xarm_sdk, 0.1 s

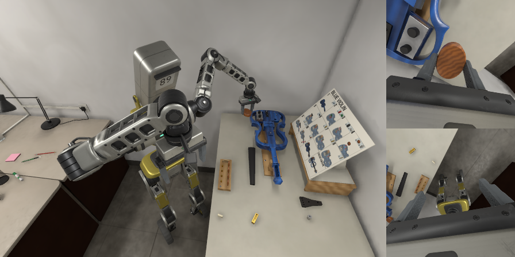R 396 -73 495, 0 0 -100, 0 -100 0, 110. L 16 609 146, 0 0 -100, -36 -93 0, 53. Base. Camera 704 -205 931, -65 37 -66, 56 83 -9
right.set_servo_cartesian([396.2, -73.2, 495.3, -180.0, -0.1, 0.0])
right.set_gripper_position(850)
left.set_servo_cartesian([16.2, 609.0, 145.6, -179.8, -0.2, -21.1])
left.set_gripper_position(408)
base.move(0.0, 0.0, 0.0)

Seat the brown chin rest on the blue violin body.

right.set_servo_cartesian([396.7, -73.1, 494.8, -180.0, 0.0, 0.0])
left.set_servo_cartesian([39.7, 653.3, 166.6, -179.9, -0.2, -26.6])
left.set_gripper_position(332)
